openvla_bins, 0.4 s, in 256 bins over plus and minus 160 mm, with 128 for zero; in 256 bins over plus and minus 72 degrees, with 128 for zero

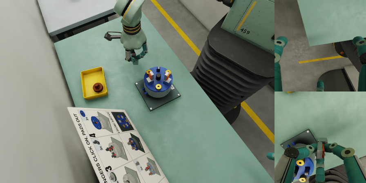R -9 -145 671, 6 43 90, 53 -78 34, 9, tips 0 -13 146, 12 8 146, -9 5 144. L 414 219 391, 6 43 90, -73 -60 34, 142, tips 0 82 147, 71 -41 147, -71 -41 147. Base. Camera 689, -6 -43 -90

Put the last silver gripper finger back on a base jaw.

181 142 89 128 126 126 0 128 128 128 129 127 128 128 129 128 128 128 128 128 128 128 255 128 128 128 128 128 128 128 128 128 128 128 128
